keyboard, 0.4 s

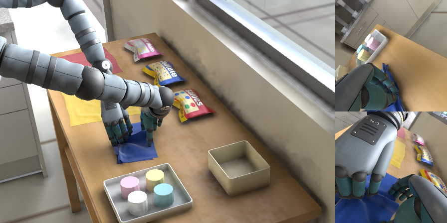R -121 923 1378, -15 99 2, -17 -5 98, 57, tips 14 10 125, 21 81 126, 4 82 125, -13 82 122, -27 84 109. L -214 924 1359, 13 99 -1, -18 4 98, 0, tips 13 -42 125, 21 -54 124, 2 -49 126, -13 -47 122, -28 -49 109. Camera 940, -3 52 85, 100 6 0

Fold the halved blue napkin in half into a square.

R> a5 r16 s1 x38 thumb 4 38 -7 index 0 -18 -3 middle 0 -10 -2 ring 0 -7 0 little 0 -8 0
